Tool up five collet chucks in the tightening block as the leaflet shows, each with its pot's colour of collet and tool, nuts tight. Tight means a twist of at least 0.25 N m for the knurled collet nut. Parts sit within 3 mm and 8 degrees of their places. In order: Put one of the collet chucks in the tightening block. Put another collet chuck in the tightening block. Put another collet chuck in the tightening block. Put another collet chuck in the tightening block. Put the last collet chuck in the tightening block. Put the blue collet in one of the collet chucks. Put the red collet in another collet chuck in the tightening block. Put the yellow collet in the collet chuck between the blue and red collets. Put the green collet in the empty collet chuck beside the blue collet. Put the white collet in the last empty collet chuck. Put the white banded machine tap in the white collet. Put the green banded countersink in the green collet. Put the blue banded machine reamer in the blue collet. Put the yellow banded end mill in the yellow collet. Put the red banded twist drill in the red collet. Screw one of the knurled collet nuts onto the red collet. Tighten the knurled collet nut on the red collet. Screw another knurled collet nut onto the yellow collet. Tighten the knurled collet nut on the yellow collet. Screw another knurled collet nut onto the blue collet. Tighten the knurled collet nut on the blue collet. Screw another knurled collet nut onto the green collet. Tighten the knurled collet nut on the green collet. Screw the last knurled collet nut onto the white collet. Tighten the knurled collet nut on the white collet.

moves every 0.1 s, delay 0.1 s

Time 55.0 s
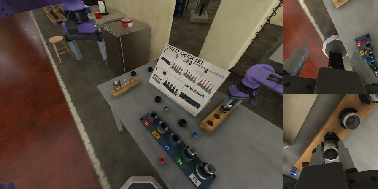C548 R619624340499600499600501491031e626560257 L449561357500600498600500500094e424513276 E500549

R491454493
R482460485500501500500
R472472476
R465483469500502500500
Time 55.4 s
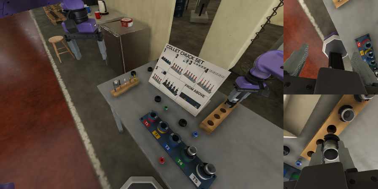C548 R617610338499600499600501490031e626557255 L449561357500600498600500500094e424513276 E500549

R461492464500502500500
R460497463500502500500
R459499464500502500500
R458500465499502500500
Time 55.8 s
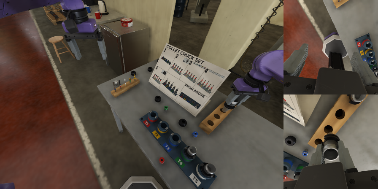C548 R606606329499600500599501488031e629560248 L449561357500600498600500500094e425513276 E500549

R456499467499503500500
R455499469499503500500
R453499472500503500500
R451499474500503500500
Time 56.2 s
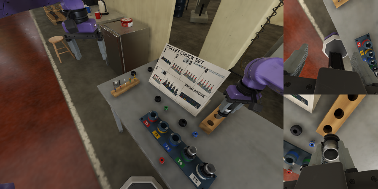C548 R594606320500600499599500486031e630564245 L449561357500600498600500500094e424513276 E500549

R449499477500503501500
R448500480499504501500e494479514
R448500482499504501500
R448501483499504500500
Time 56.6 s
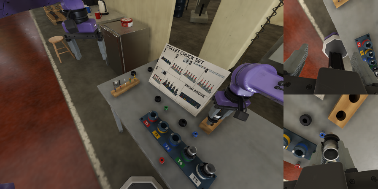C548 R579606313500600500599500483031e629560247 L449561357500600498600500500094e425513276 E500549

R448501483500504500500
R448501483500504500500
R449500483500504501500
R452500483500503501500
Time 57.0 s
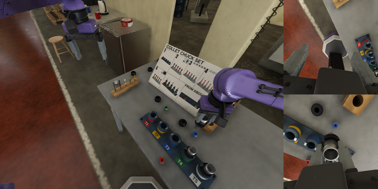C548 R562607307500600499598500478031e625550254 L449561357500600498600500500094e425513276 E500549

R455500485500503501500e477473523
R459501486500503500500e477476523
R465504488e479481522
R471509490500502501500e482486519
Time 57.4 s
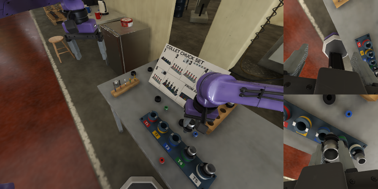C548 R548607303500600499597500475031e618541261 L449561357500600498600500500094e425513276 E500549

R481514493
R489516496
R496514498
R499510499
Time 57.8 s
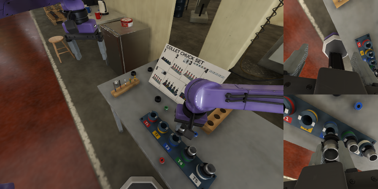C548 R540611301499600499596501473031e614538266 L449561357500600498600500500094e425513276 E500549

R499506499
hold
hold
hold
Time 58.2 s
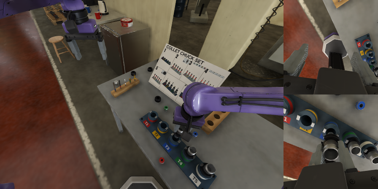C548 R540614301499600499596501473031e613538268 L449561357500600498600500500094e424513276 E500549

hold
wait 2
R500504500
R501510500
R501518499
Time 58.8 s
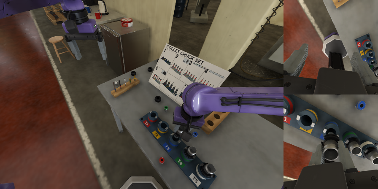C548 R540615301499600499596501473031e613538268 L449561357500600498600500500094e425513276 E500549

R502523499
R501525499e499510510
R501524500e499510511
R500520500e498509510
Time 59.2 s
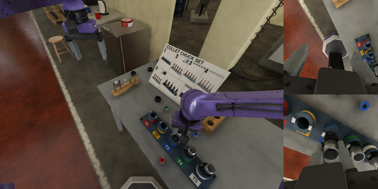C548 R540622301499600499596501473031e613540270 L449561357500600498600500500094e424513276 E500549

R500515500e498506507
R500509499e498504504
Re499502502
hold
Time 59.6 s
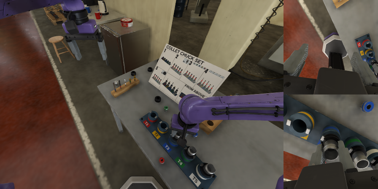C548 R540627301499600499596501473031e613543273 L449562357500600498600500500094e424513276 E500549

hold
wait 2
R500499500
R499501500
R499502500
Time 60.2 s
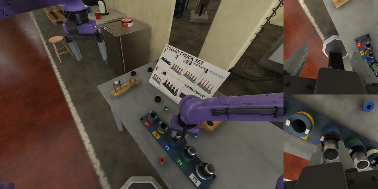C548 R540628301499600499596501473031e613543273 L449562357500600498600500500094e424513276 E500549

R499504500
R500504499
R500504499
R500503500
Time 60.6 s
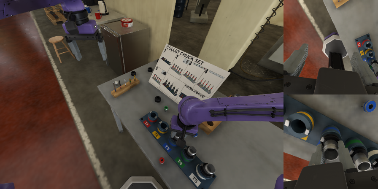C548 R540629301499600499596501473031e612544274 L449562357500600498600500500094e425513276 E500549

R501504500
R500503501
R500504501
R500504501
